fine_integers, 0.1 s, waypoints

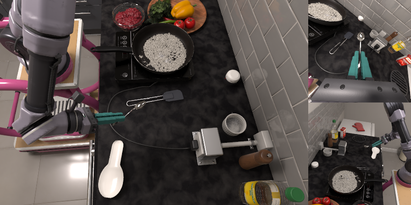R 518 -382 1099, 81 22 -55, 45 -83 33, 7. Camera 592 -620 1731, 7 41 -91, 100 -9 3
51817,-38192,109879,25574,8883,14647,675

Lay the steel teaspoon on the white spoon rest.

47307,-44441,107707,26578,5511,14322,4
